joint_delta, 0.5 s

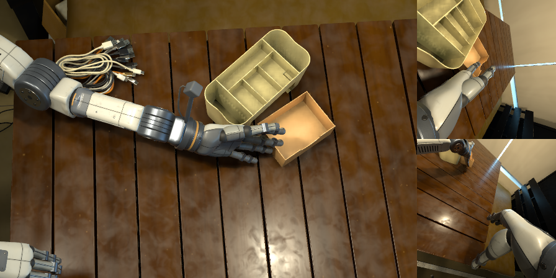R joints 99 26 -74 75 -95 75 -168, 550 -39 131, 0 0 -100, 79 62 0, 96, tips 15 -12 123, 21 106 124, 4 106 125, -13 107 122, -28 104 102. L joints 71 8 20 36 -33 -37 140, 761 391 125, 100 -2 4, -4 -79 61, 48, tips 69 -87 87, 34 -146 93, 4 -155 101, -23 -148 92, -49 -123 83. Torso joints 433. Camera 879 44 1266, -19 26 -95, 76 65 2

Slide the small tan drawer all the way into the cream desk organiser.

L474473467515437509525502m501495493r500500501l500499499
